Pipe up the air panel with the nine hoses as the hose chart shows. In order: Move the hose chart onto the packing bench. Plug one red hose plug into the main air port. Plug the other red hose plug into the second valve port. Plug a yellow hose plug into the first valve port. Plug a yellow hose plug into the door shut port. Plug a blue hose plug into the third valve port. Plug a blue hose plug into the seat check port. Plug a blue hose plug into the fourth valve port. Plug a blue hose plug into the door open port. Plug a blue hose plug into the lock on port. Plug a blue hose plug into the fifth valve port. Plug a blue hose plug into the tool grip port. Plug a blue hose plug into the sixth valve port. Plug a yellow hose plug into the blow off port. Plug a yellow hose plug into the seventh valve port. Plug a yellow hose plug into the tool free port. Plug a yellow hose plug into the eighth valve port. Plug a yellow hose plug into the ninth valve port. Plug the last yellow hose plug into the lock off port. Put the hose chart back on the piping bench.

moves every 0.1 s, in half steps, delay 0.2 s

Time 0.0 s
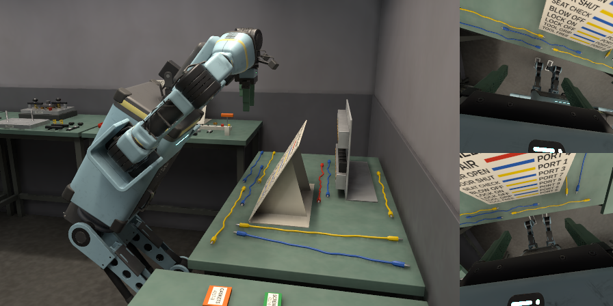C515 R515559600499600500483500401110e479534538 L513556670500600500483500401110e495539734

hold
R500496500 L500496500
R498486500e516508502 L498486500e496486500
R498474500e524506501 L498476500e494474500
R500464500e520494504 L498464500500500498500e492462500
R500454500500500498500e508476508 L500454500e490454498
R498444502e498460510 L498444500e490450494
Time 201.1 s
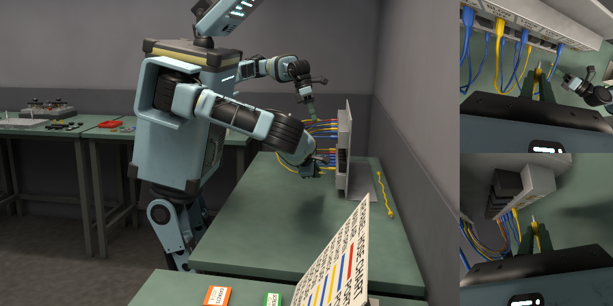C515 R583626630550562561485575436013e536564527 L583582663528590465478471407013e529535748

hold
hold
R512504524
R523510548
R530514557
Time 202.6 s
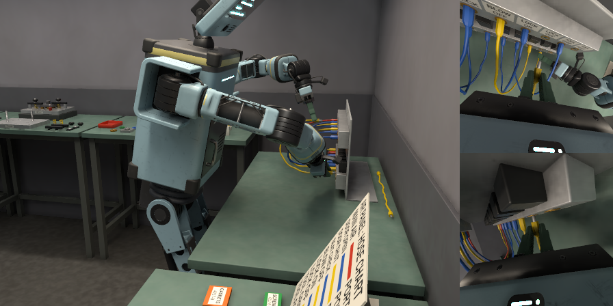C515 R596630644549562561485575436013e540564545 L583582663528590465478471407013e529535748

hold
R523502482495506497500e502494500
R537502473493510496500e502492501
R537504473e500494502
R533504474e500498500
R537502473e500498500
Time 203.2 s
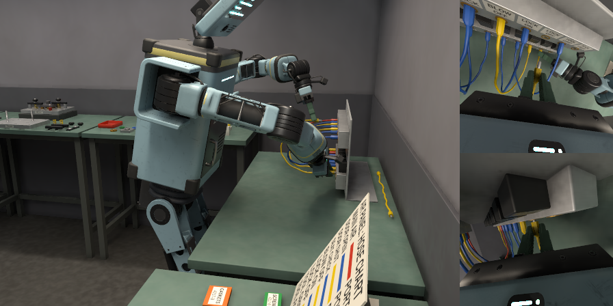C515 R598629643550562560485575435013e541563546 L582582663528590465478471407013e529535748

R533502472495510495500e499500496
R533502472495510495500
hold
R531502474
hold
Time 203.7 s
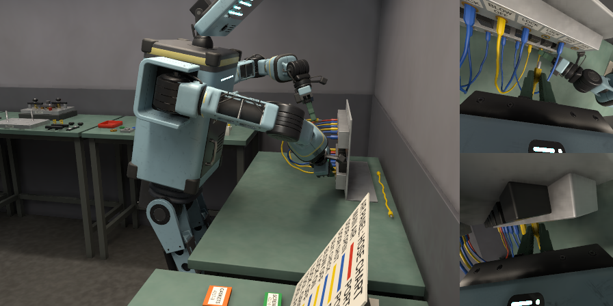C515 R599629643550562560485574435013e541562547 L582582663528590465478471407013e529535748

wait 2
R513502487500504498500
R498500500502500501500
R495500503502500501500
R494500501
R494502501
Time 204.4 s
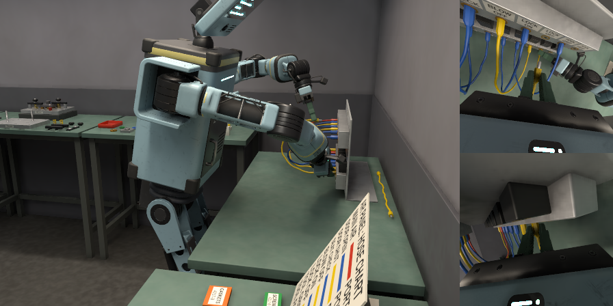C515 R599629643550562560485575435013e541562547 L583582663528590465478471407013e529535748

hold
hold
R494500501500498502519
hold
hold
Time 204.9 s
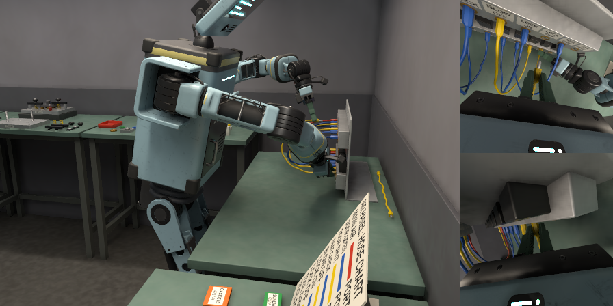C515 R599629643551562560485575436013e540563546 L583582663528590465478471407013e529535748

R498500500
hold
hold
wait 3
R480482484 L496508466506500499500
R457464465500500500503 L494516431516500496500
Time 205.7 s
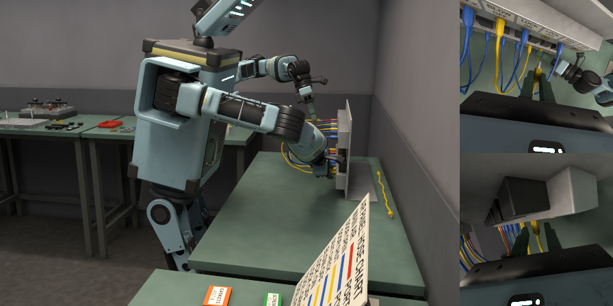C515 R598630643550562561485575436032e540563546 L583582663528590465478471407013e529535748

R443456439 L490522402521500495500e606460416
R436460420 L488524386523500493500
R436466410496500501500e477470401 L494528395527500492500
R437470406492500502500e474456407 L504532413529500493500
R440472409490500502500 L520532446519500495500
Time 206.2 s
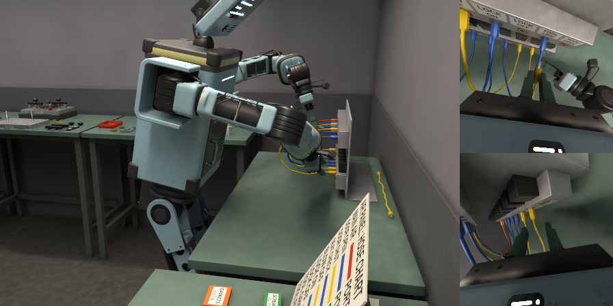C515 R588623634550562561485575436035e538560529 L581586648530592476478482404013e549528731

R445476420489500505500 L531532476508502498500
R466486452 L524522497
R489496486
hold
hold
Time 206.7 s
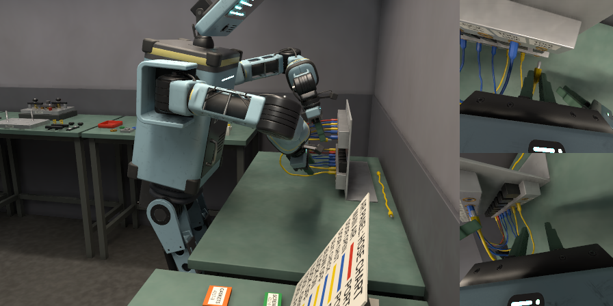C515 R572615610549567556484570430035e531550509 L586594632534594492477500403013e563527711

hold
hold
hold
L500498498
hold
hold
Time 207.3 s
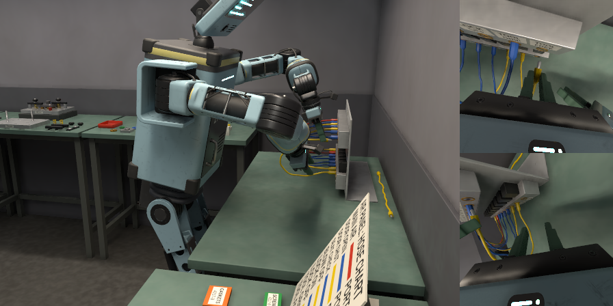C515 R572615610548568556483569430035e531550509 L586594632534594492477500403013e563527711

hold
L516502496
L531502493
L537500491
L531500493
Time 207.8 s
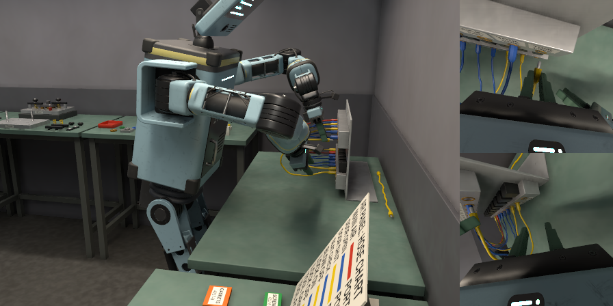C515 R572615610548568556483569430035e531550509 L588594631534594492477500403013e563527710

L518500496
hold
hold
hold
L519496494498500492500
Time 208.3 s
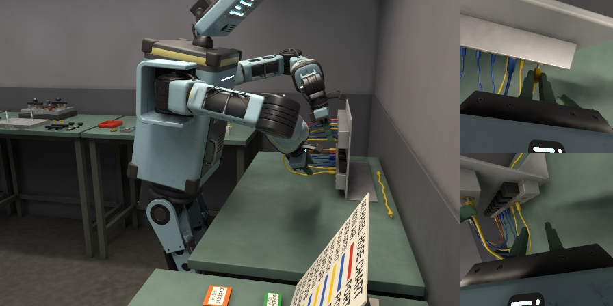C515 R572615611548568556483569430035e531550509 L592594630533594493477500403013e564527708

L529492491498500490500
L530490489496500491500
L530492489
L527492492
L531490493
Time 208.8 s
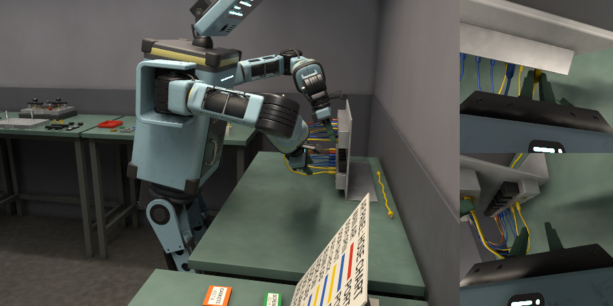C515 R572615611548568556483569430035e531550509 L595594630535593492478501403013e565528708

hold
R505504497
hold
L531492491
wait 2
L511496495499500496500e498492500
L496500499500500500500e497492505
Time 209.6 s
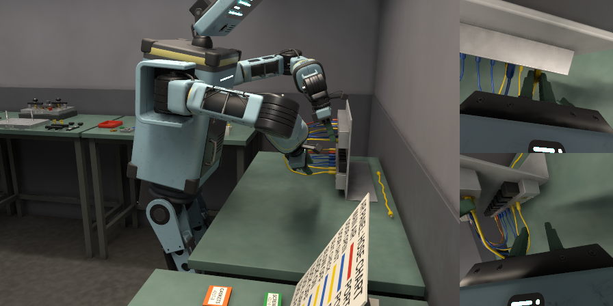C515 R571615610549568556484569430035e531550509 L595594630534594492477500403013e565528707

L494500499
L494502499
hold
hold
L494500499499502502520
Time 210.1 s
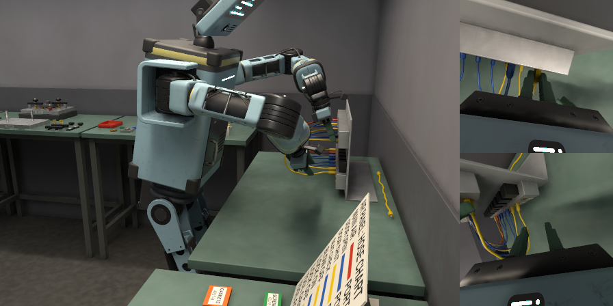C515 R572615610548568556483569430035e531550509 L594594630535594493478501403013e565527708

hold
hold
L498500499500500502500
hold
L500500500
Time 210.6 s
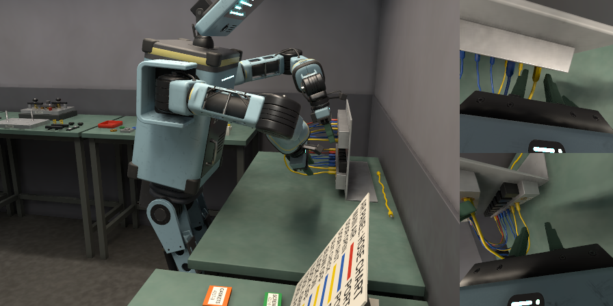C515 R572615610548568556483569430035e531550509 L593594630534594492477500403033e564527708

hold
hold
hold
R493494477497512505500 L481468505500498500500
R483488453492524510500 L460434515500494502500
R468478425485524514500e482454465 L451414546501480506500
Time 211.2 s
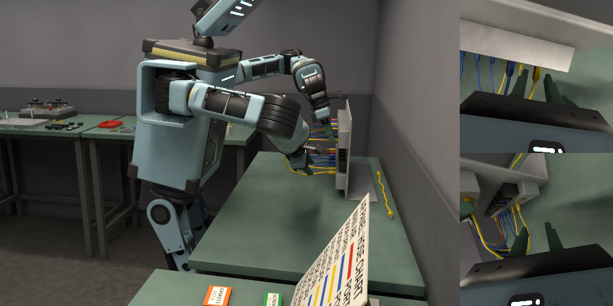C515 R572615610548568555482569430035e531550509 L593594630533594492477500403033e564527708

R455474404479518515500e471432453 L453416581503466512500
R452470392476512514500e456426442 L456418601501458514500
R450470389478510513500e443430439 L456420605499458515500
R449470387479510515500e435432441 L458424602499460515500
R447470387475510518500e433432450 L463432589501466512500
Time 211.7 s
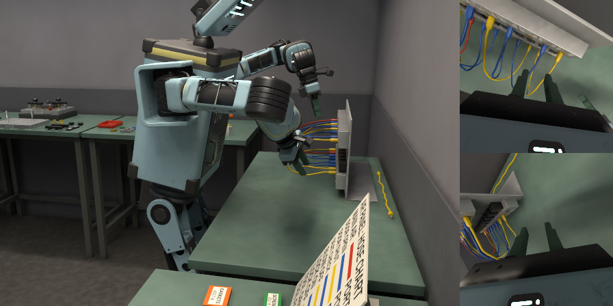C515 R563609589548580536464556426035e524538498 L582574645528596499498500400033e555518721

R447472387469514526500e440430465 L478458554500480508500
R447472385462518531500e450432479
R446472383458518539500e462438494
R447470385458516541500e464446496
R449468395471510527500e439486469 L498500500
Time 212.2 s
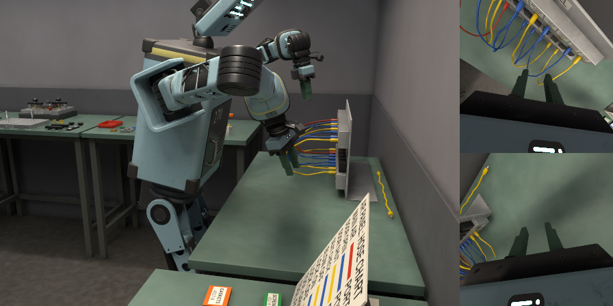C515 R547600556531595505444523420035e507520486 L575561663520598504521499402033e544517734

R456470409e412522447
R472484443497502503500e433524458
R491494478
hold
hold
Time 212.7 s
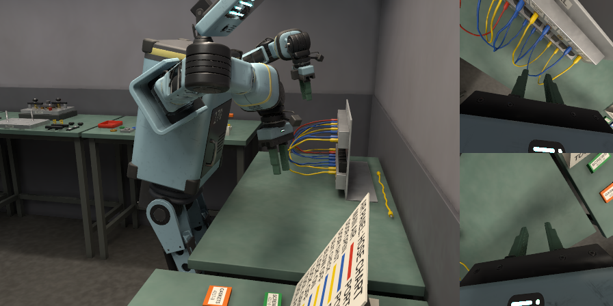C515 R537594534516598488437501422035e490518478 L574561662520598504521500402033e544517734

hold
hold
R497500497 L500498498
R500498498
hold
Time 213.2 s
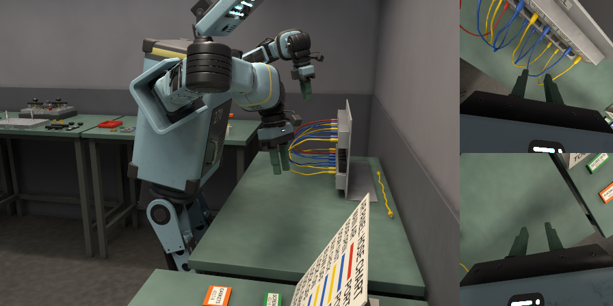C515 R537594534515598488437500422035e490518478 L574561662519598504522500402033e544517734

hold
hold
B500502504
B501507515
B503515530
B504523545
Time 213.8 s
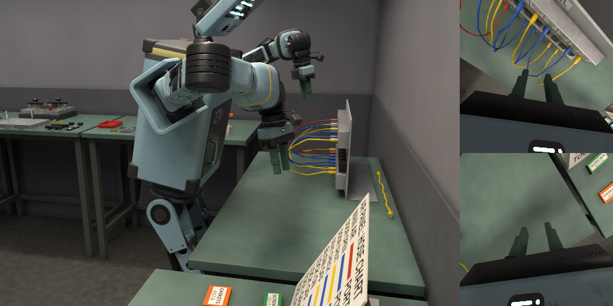C515 R537594534515598488437500422035e490518478 L574561663519598504522500402033e543517734

B504528557
B504531563
B505532564
B505531561
B504526553
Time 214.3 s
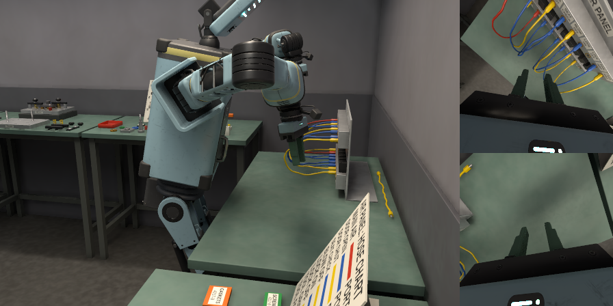C515 R554594559517598490452500413035e517518495 L569561692518598507538500408033e526517756

B503520542
B502513527
B500505512
hold
hold
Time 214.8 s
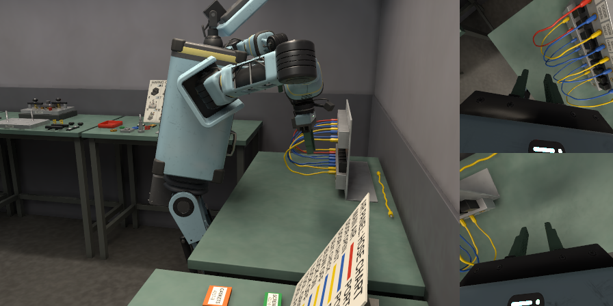C515 R567593587519598493468500405035e543518518 L558561721517598510554499416033e504517776

hold
hold
R500500502
hold
hold
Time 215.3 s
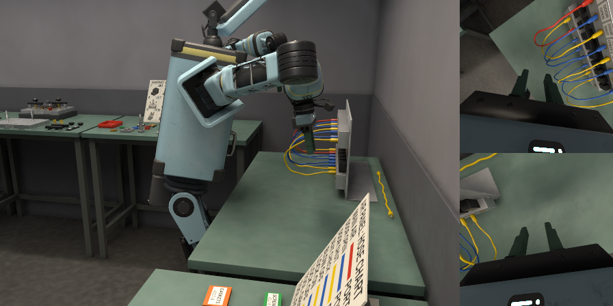C515 R567594587519598494468500405035e543518517 L557561721517598511554500416033e504517776

R525472495500500500531
R551442493500504500500
R570422491498522498500
R576416488497546496500e505456523
R578418486497564496500e515454538
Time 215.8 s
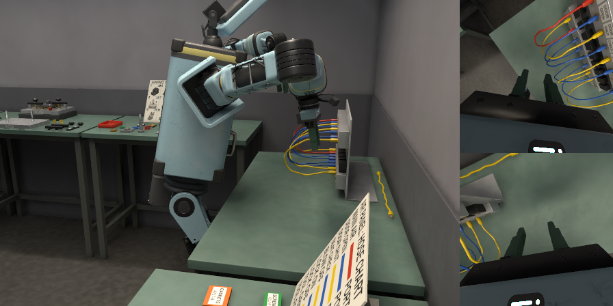C515 R571589586519598494468500405046e541516517 L557561721517598511554500416033e503517776

R581428484495572495500e521458543
R599450481495572495500e535470557
R616472479495566493500e544480566
R620504478495560495500
R616530479492556497500
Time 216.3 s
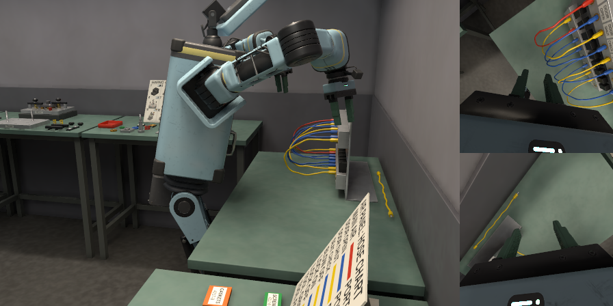C515 R595568582515597481422500438066e546506527 L557561721517598511555500416033e503517776

R593570482494550497500
R564602488494544497500
R536624491494536497500
R519632494496530497500
R509634495496528497500e528580520
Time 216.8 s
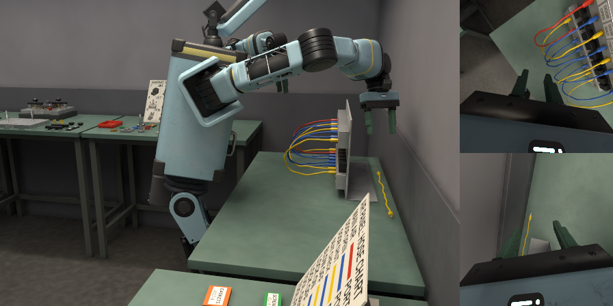C515 R621579578504595471401499483066e561513545 L557561721517598511555500416033e504517776

R503634496496528499500
R502632498498530500500
R506622503498532500500
R515604510498524500500
R522580515498512500500
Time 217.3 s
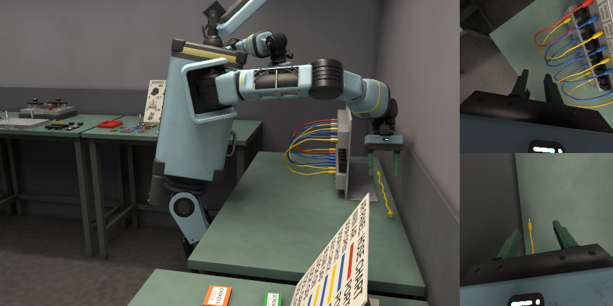C515 R624614577495594467401499512066e569534553 L557561721517598511554500416033e504517776

R517542512
R505514505
hold
hold
R500502500
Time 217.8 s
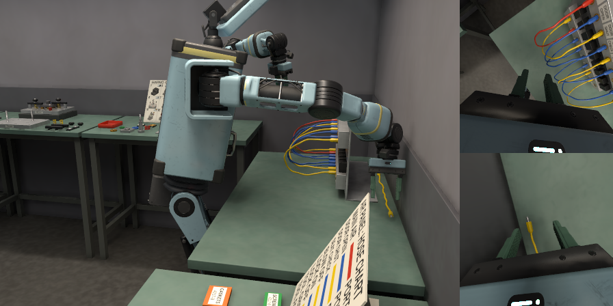C515 R628632579491594467403499524066e571548564 L557561721517598511554500416033e504517776

hold
R500504500500500500510
R498512500
R498518500
R498520500
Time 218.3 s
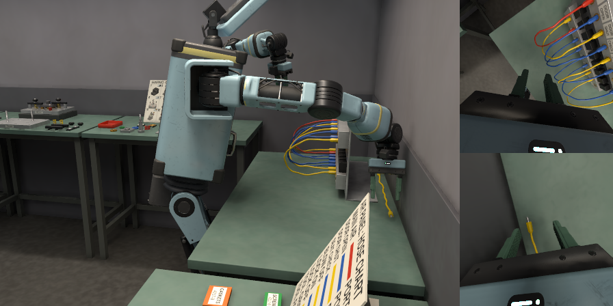C515 R628632579491594467403500524067e571548564 L557561721517598511555500416033e504517776

R498520500
R498522498500502500500
R498530498
R498542500
R498544502
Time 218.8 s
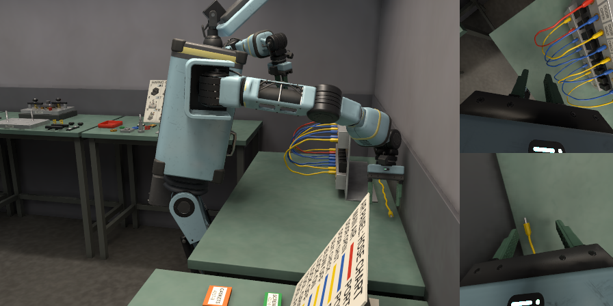C515 R627637579491594467403499525076e571551565 L557561721517598511555500416033e504517776

R500532500
R502516500
R500510500
R500510500500498500460
R500510500500500500460
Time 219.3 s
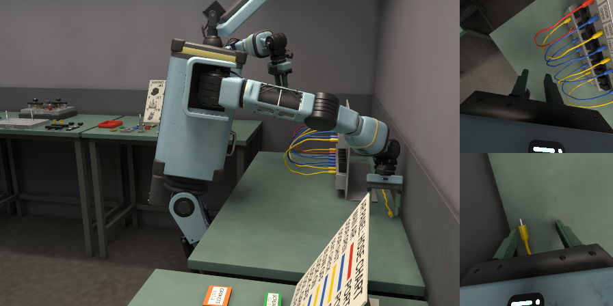C515 R627645579491594467403500525076e570557568 L557561721517598511554500416033e503517776

R500510498500500500460
R500510498500500500460
R498510498500500500460
R501510496500500500471
hold
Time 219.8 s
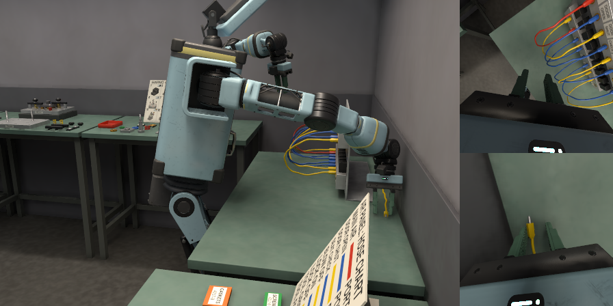C515 R627645579491594467403500525037e570558569 L557561721517598511555500416033e504517776

hold
hold
hold
R481488477
R459468456
R448460433502510500500
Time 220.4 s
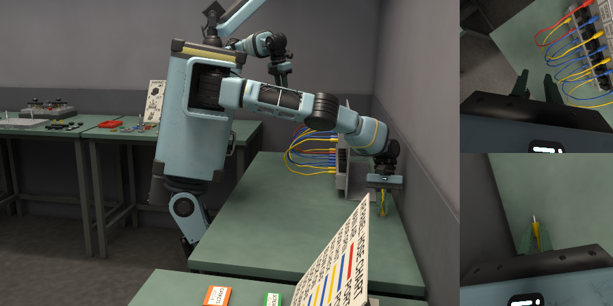C515 R627645579491594467403500525013e570558569 L557561721517598511555500416033e504517776

R441472415502522500500e472466395
R434486406500538500500
R431492410500550500500
R419496425500556502500
R406496445500560502500
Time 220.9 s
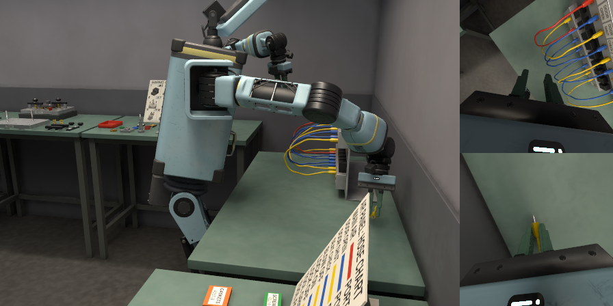C515 R611639559486594469410501544013e565547543 L557561721517598511554500416033e503517776

R392498476500564502500e442500422
R386498505500566500500e441506430
R387498527500566500500e447502443
R392500542502566502500e454500454
R394500551502566502500e457502460
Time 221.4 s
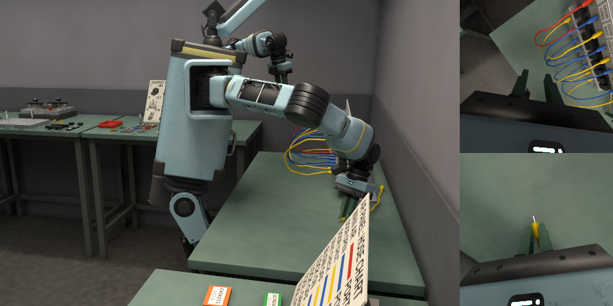C515 R584638551471594482449501586013e550545521 L557561721517598511554500416033e503517776

R396500555502564500500e455506462
R396502555502562500500e456506466
R398504553502556500500e460506470
R403512550502546502500
R409520544500534502500
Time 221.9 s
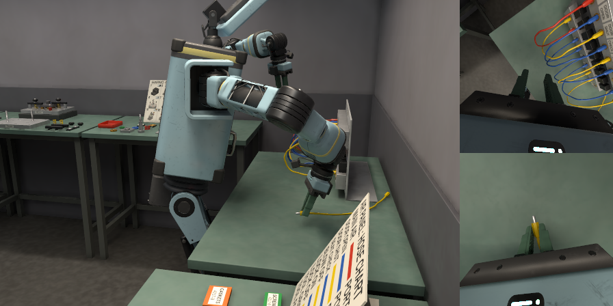C515 R556638564466594502506500600013e538546510 L557561721517598511554500416033e503517776

R431528533500518500500e487526494
R455534522e496528501
R478524511502502500500
R494510503
hold
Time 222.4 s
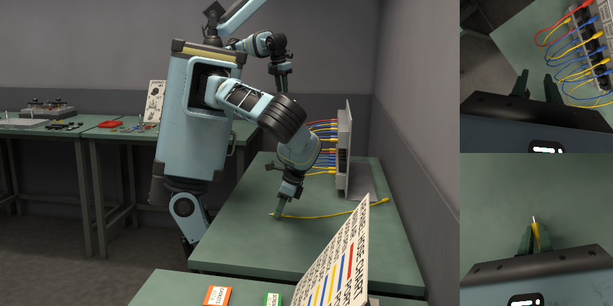C515 R537645573467594509526500597013e533551507 L557561721517598511555500416033e503517776

hold
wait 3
R502500502
hold
hold
hold
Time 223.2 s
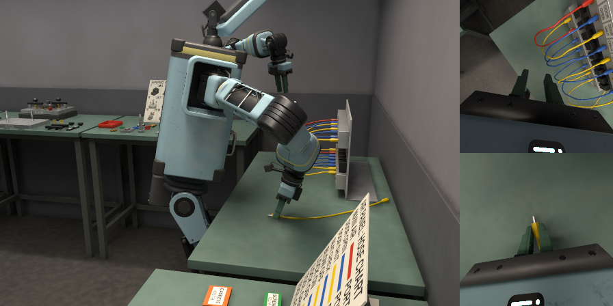C515 R538645574467594510526499596013e533552507 L557561721517598511554500416033e503517776

R500474500
R500450500
R500462500
R498488500
hold
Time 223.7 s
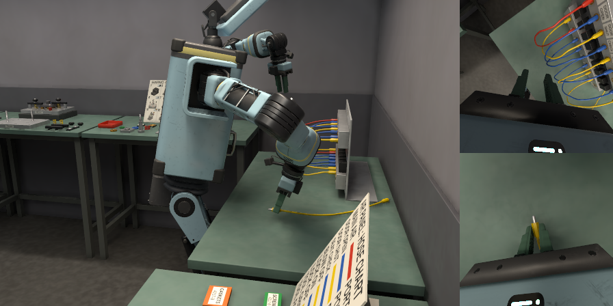C515 R538639574468594510526499596013e531550506 L557561721517598511554500416033e503517776

hold
hold
B500499498
B499495493
B498489486
